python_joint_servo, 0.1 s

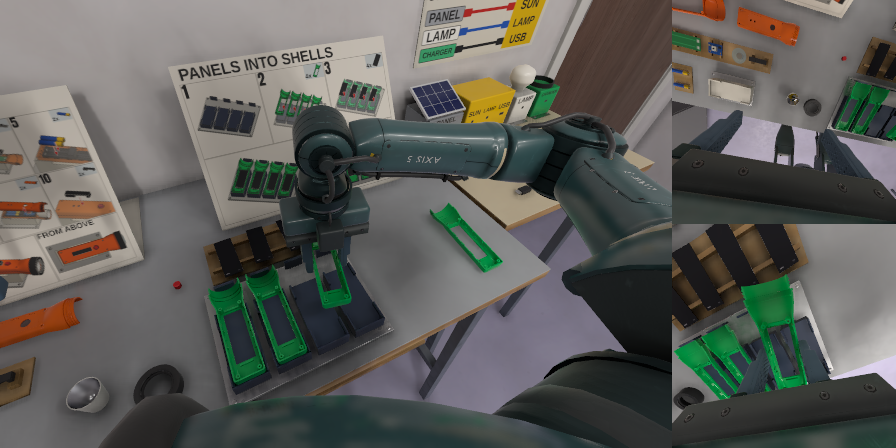R joints 70 45 -74 119 -102 98 -96, 386 -159 78, 1 0 -100, -22 -98 0, 41. L joints 118 56 -96 119 -68 97 -116, 367 216 244, 0 0 -100, 0 -100 0, 110. Torso joints 366. Base. Head -26 46. Camera 102 -36 475, 63 -31 -72, -44 -90 0
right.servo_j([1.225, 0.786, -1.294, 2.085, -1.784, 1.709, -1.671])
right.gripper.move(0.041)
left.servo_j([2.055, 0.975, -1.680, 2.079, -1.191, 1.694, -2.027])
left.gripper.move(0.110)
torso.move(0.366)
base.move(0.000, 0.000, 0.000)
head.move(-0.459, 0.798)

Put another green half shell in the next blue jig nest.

right.servo_j([1.216, 0.722, -1.325, 2.118, -1.794, 1.707, -1.761])
right.gripper.move(0.032)
head.move(-0.460, 0.798)
